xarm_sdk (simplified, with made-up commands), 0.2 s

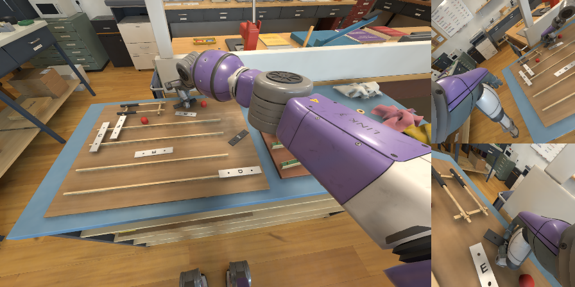R 714 52 17, 0 0 -100, 92 38 0, 10, tips 18 29 107, 18 64 108, 7 44 64, -10 42 57. L 353 444 262, 0 0 -100, -100 0 0, 96, tips 15 12 123, 21 -106 124, 4 -106 125, -13 -107 122. Base. Head -8 52. Camera 171 -11 411, 61 -9 -79, -14 -99 0
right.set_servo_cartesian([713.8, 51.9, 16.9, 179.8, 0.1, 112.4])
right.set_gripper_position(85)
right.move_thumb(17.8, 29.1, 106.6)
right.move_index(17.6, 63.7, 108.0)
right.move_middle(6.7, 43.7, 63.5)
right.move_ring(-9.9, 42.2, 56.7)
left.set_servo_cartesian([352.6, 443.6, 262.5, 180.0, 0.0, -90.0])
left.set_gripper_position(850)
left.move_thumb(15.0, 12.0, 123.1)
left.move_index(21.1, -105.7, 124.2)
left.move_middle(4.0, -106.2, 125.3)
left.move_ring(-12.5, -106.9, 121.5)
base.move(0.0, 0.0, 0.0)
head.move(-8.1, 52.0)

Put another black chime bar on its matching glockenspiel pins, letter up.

right.set_servo_cartesian([713.8, 51.8, 28.9, 179.8, 0.1, 112.4])
right.set_gripper_position(0)
right.move_thumb(18.3, 35.8, 103.2)
right.move_index(18.6, 55.8, 104.5)
right.move_middle(6.7, 44.4, 62.8)
right.move_ring(-9.9, 42.8, 56.2)
left.set_servo_cartesian([352.8, 443.9, 262.3, 180.0, 0.0, -90.0])
base.move(0.0, 0.2, 0.0)
